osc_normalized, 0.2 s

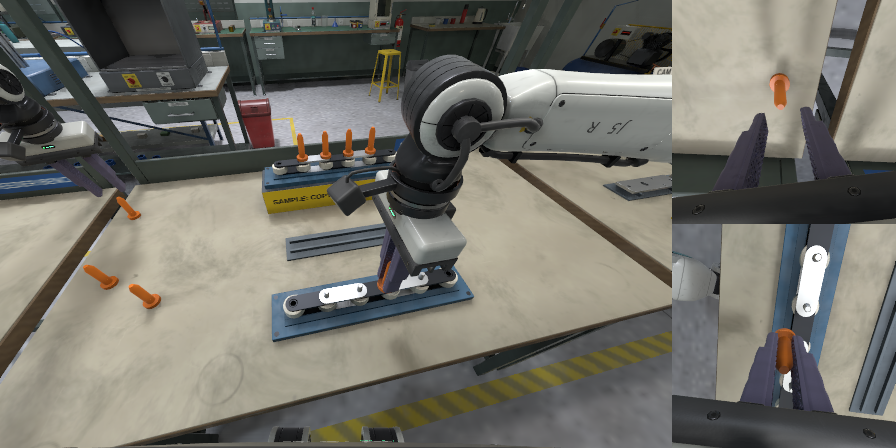R 337 -85 127, 0 1 -100, 98 21 0, 15. L 609 580 101, 23 11 -97, -43 90 0, 38. Base. Camera 150 0 450, 69 0 -72, 0 -100 0

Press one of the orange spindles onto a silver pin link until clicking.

[0.119, -0.228, -0.002, 0.000, 0.000, 0.000, 0.90, 0.000, 0.000, 0.000, 0.000, 0.000, 0.000, 0.40, 0.000, 0.000, 0.000]
